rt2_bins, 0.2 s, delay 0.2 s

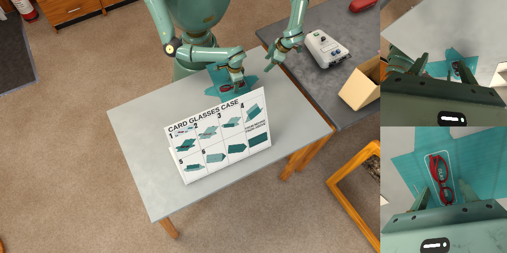R 466 -34 21, 0 0 -100, -99 17 0, 70. L 481 145 89, -22 -30 -93, 79 -62 2, 72. Base. Camera 1178 -553 1201, -45 17 -88, 45 89 -6

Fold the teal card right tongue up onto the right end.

0 128 128 124 128 128 128 93 128 128 128 128 128 128 88 128 128 128
